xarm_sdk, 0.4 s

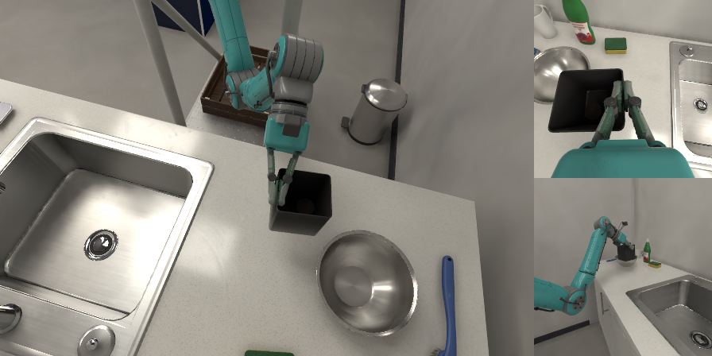R 951 371 1110, 80 11 -58, 18 -98 6, 2. Camera 1176 385 1575, -48 -8 -87, -26 96 6
arm.set_servo_cartesian([951.5, 371.5, 1110.3, 173.7, -54.0, 15.4])
arm.set_gripper_position(17)

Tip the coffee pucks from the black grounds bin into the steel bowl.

arm.set_servo_cartesian([998.7, 400.4, 1131.2, 153.7, -54.0, 44.6])
arm.set_gripper_position(0)
